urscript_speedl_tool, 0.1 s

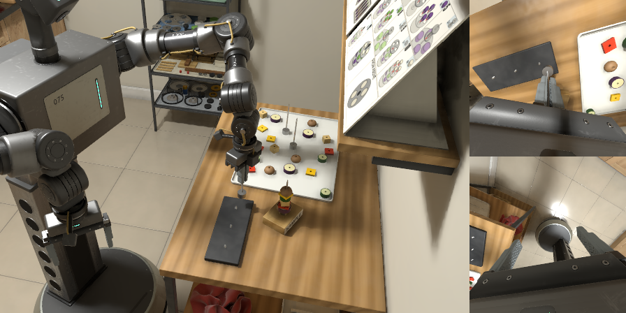R -323 830 666, 0 100 0, -89 0 -45, 110. L 49 926 1029, 0 100 1, 66 0 75, 4. Base. Camera 1053, 2 63 77, 100 -3 0

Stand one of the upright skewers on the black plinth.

speedl(in_tool([0.000, 0.000, 0.000, 0.00, 0.00, 0.00]), a=5) # right
rq_move(0) # right
speedl(in_tool([-0.097, -0.217, -0.016, -0.04, -0.02, -0.52]), a=5) # left
rq_move(255) # left
set_base([0.000, 0.000, 0.00])
